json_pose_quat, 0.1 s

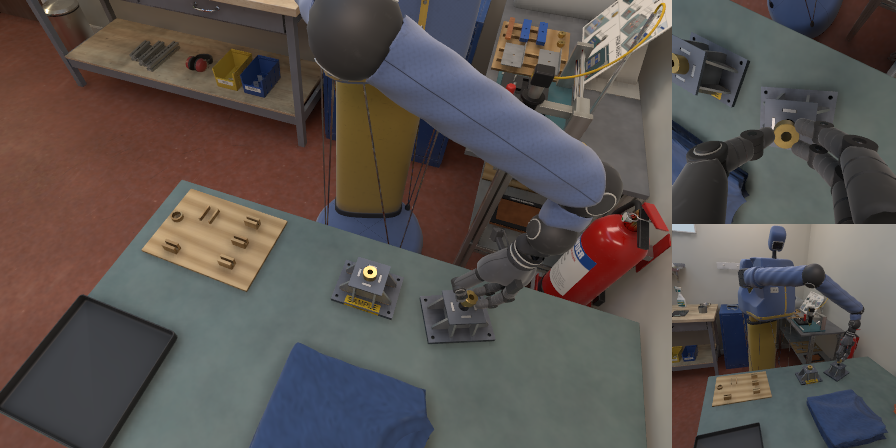R 715 175 128, 0 -24 -97, -9 97 -24, 22, tips 0 -23 175, 15 23 178, -15 20 178. Camera 1109 -109 941, -58 -2 -81, -4 100 0
{"arm": {"position": [0.715, 0.175, 0.128], "rotation": [0.007, 0.043, -0.992, 0.122], "gripper": 0.022, "thumb": [0.000, -0.023, 0.175], "index": [0.015, 0.023, 0.178], "middle": [-0.015, 0.020, 0.178]}}

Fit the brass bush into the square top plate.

{"arm": {"position": [0.716, 0.177, 0.124], "rotation": [0.003, 0.045, -0.992, 0.120], "gripper": 0.007, "thumb": [0.000, 0.002, 0.165], "index": [0.015, 0.003, 0.171], "middle": [-0.015, 0.001, 0.170]}}
